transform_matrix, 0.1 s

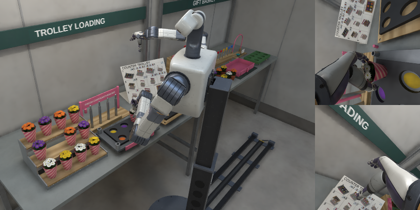R 579 -480 485, 37 -21 -91, 78 -45 43, 96, tips 15 -12 123, 21 106 124, 4 106 125, -13 107 122, -28 104 102. L 430 -170 136, 39 16 -91, -37 93 0, 81, tips 15 2 124, 24 -95 125, 7 -95 125, -10 -41 66, -21 -39 59. Base. Camera -211 1174 1132, 29 -80 -53, -93 -37 6
right matrix: 0.499 0.784 0.368 0.579 0.866 -0.451 -0.214 -0.480 -0.002 0.425 -0.905 0.485; gripper: 0.096; thumb: 0.015 -0.012 0.123; index: 0.021 0.106 0.124; middle: 0.004 0.106 0.125; ring: -0.013 0.107 0.122; little: -0.028 0.104 0.102
left matrix: -0.839 -0.374 0.394 0.430 -0.340 0.927 0.156 -0.170 -0.424 -0.003 -0.906 0.136; gripper: 0.081; thumb: 0.015 0.002 0.124; index: 0.024 -0.095 0.125; middle: 0.007 -0.095 0.125; ring: -0.010 -0.041 0.066; little: -0.021 -0.039 0.059
base: 0.000 0.000 0.000

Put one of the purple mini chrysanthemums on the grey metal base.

left matrix: -0.840 -0.374 0.394 0.433 -0.340 0.927 0.157 -0.163 -0.424 -0.002 -0.906 0.168; gripper: 0.082; ring: -0.010 -0.041 0.065; little: -0.022 -0.039 0.060
